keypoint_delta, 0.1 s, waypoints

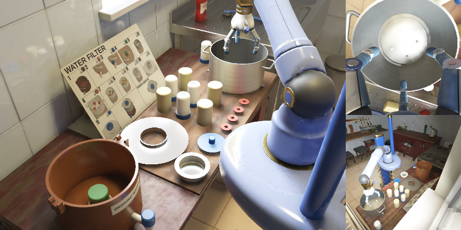R 267 633 1248, 0 100 0, -86 0 51, 112, tips 0 -65 147, 55 32 147, -55 32 147. Base. Camera 805, -1 62 79, 100 1 0

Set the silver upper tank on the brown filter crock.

R501486498486501499512501502t500503500i493496500m507496500 B500500500
